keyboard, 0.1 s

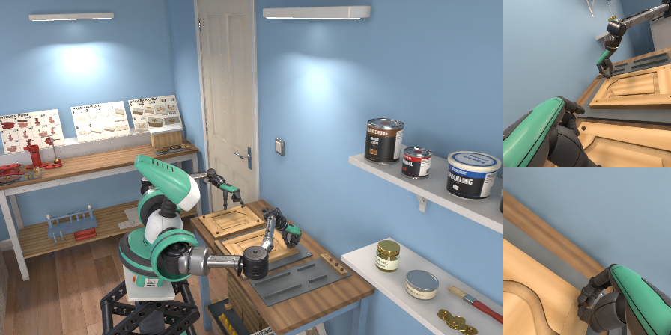R 158 1036 1563, 0 100 0, 88 0 47, 4, tips 14 36 124, 23 53 125, 6 56 125, -10 43 56, -22 41 51. L -117 980 1853, 21 91 -36, -87 34 35, 72, tips 15 12 123, 15 -105 124, 6 -44 74, -10 -40 66, -21 -40 59. Base. Camera 1089, -1 38 93, 100 2 0

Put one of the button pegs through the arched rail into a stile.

R> a1 f1 x4 L> x1
